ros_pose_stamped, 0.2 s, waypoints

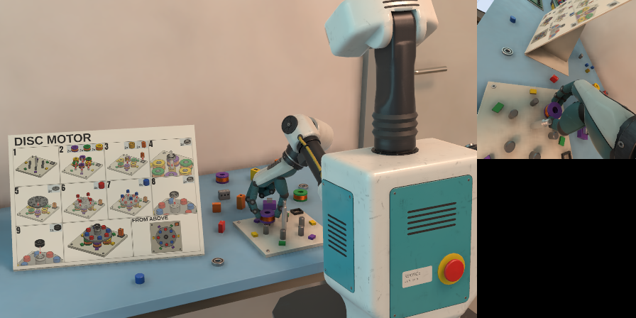R 644 -77 45, -2 2 -100, 49 87 1, 29, tips 15 26 124, 23 70 125, 6 70 125, -10 43 56, -22 42 51. Base. Camera -816 597 781, 87 -36 -35, -38 -92 -1
pose: {position: {x: 0.6439, y: -0.0773, z: 0.0446}, orientation: {x: -0.251, y: -0.968, z: -0.007, w: 0.013}}
gripper: {position: 0.0292}
thumb: {thumb_x: 0.0152, thumb_y: 0.0256, thumb_z: 0.1239}
index: {index_x: 0.0234, index_y: 0.0696, index_z: 0.1254}
middle: {middle_x: 0.0061, middle_y: 0.0701, middle_z: 0.1248}
ring: {ring_x: -0.0103, ring_y: 0.0427, ring_z: 0.0556}
little: {little_x: -0.0219, little_y: 0.0416, little_z: 0.0506}
base: {forward: 0.0000, left: 0.0000, turn_left: 0.000}

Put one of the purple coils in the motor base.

pose: {position: {x: 0.6440, y: -0.0772, z: 0.0398}, orientation: {x: -0.251, y: -0.968, z: -0.007, w: 0.013}}
gripper: {position: 0.0143}
thumb: {thumb_x: 0.0166, thumb_y: 0.0407, thumb_z: 0.1199}
index: {index_x: 0.0224, index_y: 0.0623, index_z: 0.1230}
middle: {middle_x: 0.0060, middle_y: 0.0633, middle_z: 0.1227}
ring: {ring_x: -0.0104, ring_y: 0.0430, ring_z: 0.0552}
little: {little_x: -0.0212, little_y: 0.0408, little_z: 0.0514}
